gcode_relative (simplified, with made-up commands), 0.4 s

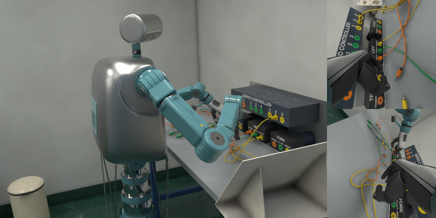R 446 -163 111, 23 -8 -97, 30 95 0, 13, tips 17 27 107, 17 66 108, 6 44 74. L 546 150 89, 33 27 -90, -62 78 0, 12, tips 17 -28 106, 17 -66 108, 7 -44 74. Base. Camera -274 -1385 653, 29 92 -26, 94 -32 -7

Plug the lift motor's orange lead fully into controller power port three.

T1 G91 G1 X0.0 Y0.0 Z0.0 A0.0 B0.0 C0.0 S12.8
T2 G91 G1 X11.2 Y-0.4 Z-34.4 A2.6 B-2.7 C7.0 S11.9
